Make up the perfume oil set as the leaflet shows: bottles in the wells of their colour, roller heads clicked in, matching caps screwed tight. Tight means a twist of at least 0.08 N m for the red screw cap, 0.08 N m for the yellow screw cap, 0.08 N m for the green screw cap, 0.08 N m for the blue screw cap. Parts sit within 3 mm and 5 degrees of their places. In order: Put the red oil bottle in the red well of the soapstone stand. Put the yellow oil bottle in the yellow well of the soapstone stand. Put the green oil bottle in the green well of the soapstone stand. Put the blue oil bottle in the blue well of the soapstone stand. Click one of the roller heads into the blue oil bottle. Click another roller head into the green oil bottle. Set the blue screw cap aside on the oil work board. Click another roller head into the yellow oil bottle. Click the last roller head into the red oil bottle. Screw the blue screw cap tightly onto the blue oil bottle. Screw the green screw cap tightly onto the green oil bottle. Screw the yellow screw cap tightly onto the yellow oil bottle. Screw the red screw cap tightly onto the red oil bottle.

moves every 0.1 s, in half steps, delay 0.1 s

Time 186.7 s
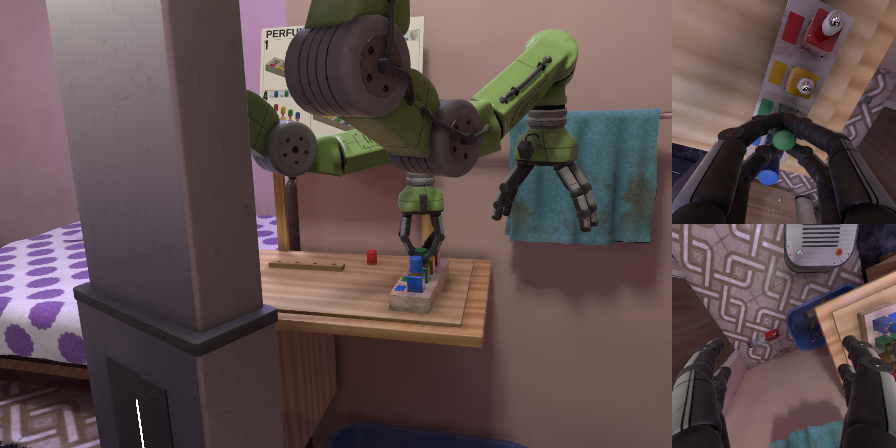C514 R589558484503600502425501566126t518426647i518574647m482574647r482426647e533517431 L545589541499600499598501480000t519505647i518492647m482495646r482508647e479526502

L498502499500614500500t499481489i500530482m500527483r500468482
L497502500501614498500t499485492i500526486m500522487r500474486
L496502499500616497500i500524486m500520488r500475485
L496502499498616499500
L497502497500616500500t499486492i500529483m500523486r500471483
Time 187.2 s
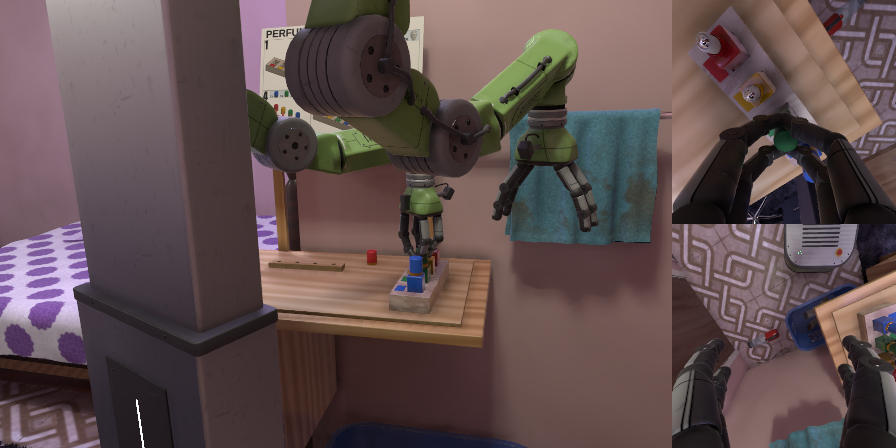C514 R589558484503600502425501566126t518426647i518574647m482574647r482426647e533517431 L545590542500600500533500406000t520501644i518493647m482499644r482506647e478524502

L497502497500608500500t499487493i500527484m500520488r500473484
L497500497500570500500t499491495i500524486m500517490r500475486
Lt499489494i500528483m500520488r500471483
L497500500t499487492i500532480m500522486r500469481
Lt499484491i500535478m500525484r500466478
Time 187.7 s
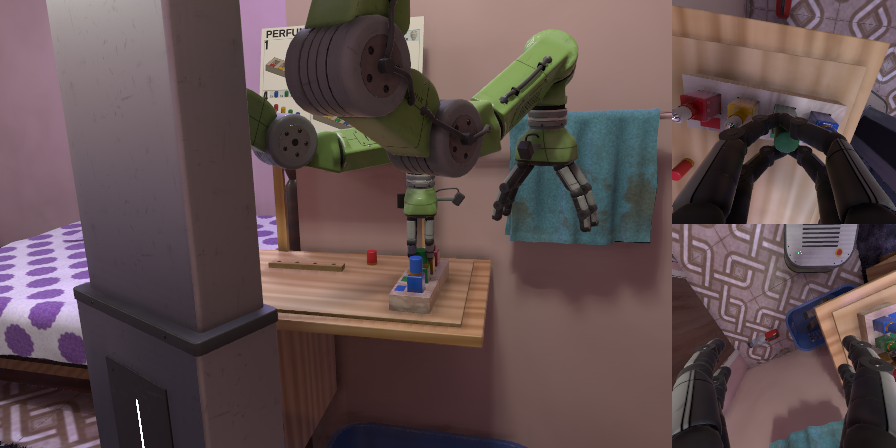C514 R589558484503600502425501566126t518426647i518574647m482574647r482426647e533517431 L545590541499600500483500401000t520500644i518492648m482500644r482507648e478523502

Li500535477
L498496499t498484490
L498492499t498485491i500535477
Lt499492494i500525484m500515490r500475484
Lt499507500i500506494m500496499r500494494
Lt499518503i500491498m500482503r500511499
Lt499517504i500489500m500481504r500512500
